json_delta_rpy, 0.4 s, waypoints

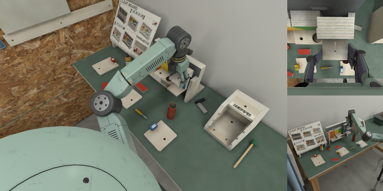R 709 263 215, 18 -1 -98, -7 -100 0, 69. Base. Camera 218 -24 784, 41 46 -79, 72 -70 -3

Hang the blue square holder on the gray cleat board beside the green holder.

{"arm": {"position": {"x": 24.5, "y": -0.9, "z": -27.7}, "rotation": {"roll": 0.1, "pitch": -0.7, "yaw": 0.0}, "grip": 0.47}, "base": {"forward": -0.1, "left": -0.1, "turn_left": 0.0}}
